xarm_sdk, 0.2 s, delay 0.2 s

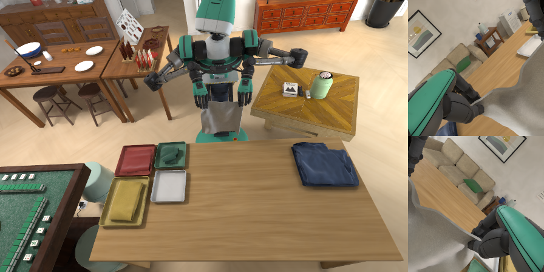R 461 -90 332, 27 6 -96, 93 23 28, 0, tips 15 37 125, 20 51 126, 4 48 126, -12 47 122, -28 49 110. L 461 106 331, 27 -7 -96, -93 24 -28, 0, tips 14 -37 125, 18 -53 126, 4 -50 126, -12 -47 122, -28 -49 109. Base. Camera 1278 -22 1108, -61 -8 -79, 0 100 -9
right.set_servo_cartesian([460.9, -89.7, 332.0, 163.9, 0.2, 103.8])
right.set_gripper_position(0)
right.move_thumb(14.6, 37.4, 125.3)
right.move_index(19.9, 50.9, 125.7)
right.move_middle(4.1, 48.5, 126.5)
right.move_ring(-12.2, 46.6, 121.6)
right.move_little(-27.7, 48.9, 109.6)
left.set_servo_cartesian([460.7, 105.9, 330.7, -163.7, 0.1, -104.1])
left.set_gripper_position(0)
left.move_thumb(14.1, -36.7, 125.1)
left.move_index(18.0, -53.1, 126.2)
left.move_middle(4.2, -50.3, 125.7)
left.move_ring(-12.4, -47.2, 121.8)
left.move_little(-27.7, -48.7, 109.3)
base.move(0.0, 0.0, 0.0)

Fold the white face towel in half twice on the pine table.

right.set_servo_cartesian([429.6, -89.6, 293.1, 171.6, 0.0, 104.0])
right.move_thumb(17.3, 62.2, 115.4)
right.move_index(19.8, 38.8, 121.3)
right.move_middle(4.5, 41.3, 122.7)
right.move_ring(-12.2, 47.4, 121.4)
right.move_little(-27.7, 49.7, 109.5)
left.set_servo_cartesian([430.2, 105.7, 291.3, -171.6, 0.0, -104.1])
left.move_thumb(17.6, -60.5, 115.5)
left.move_index(19.3, -37.1, 120.1)
left.move_middle(4.6, -44.0, 122.3)
left.move_ring(-12.4, -47.4, 121.8)
left.move_little(-27.1, -49.2, 109.2)
